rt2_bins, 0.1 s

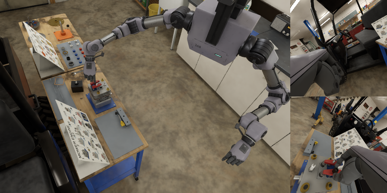R 420 -583 222, 0 0 -100, 77 63 0, 6, tips 15 31 125, 22 61 126, 5 44 74, -11 40 66, -27 38 59. L 436 359 280, 32 -14 -94, -94 9 -34, 0, tips 21 -44 80, 20 -47 125, 5 -44 74, -11 -40 66, -27 -37 60. Base. Camera 1036 167 1256, -55 -30 -78, -57 81 9

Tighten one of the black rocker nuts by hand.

0 128 128 128 128 129 126 255 128 129 128 128 127 128 128 128 128 128 128 128 128 128 128 128 128 128 128 128 128 255 128 128 128 128 128 128 128 128 128 128 128 128 128 128 128 128 128 128
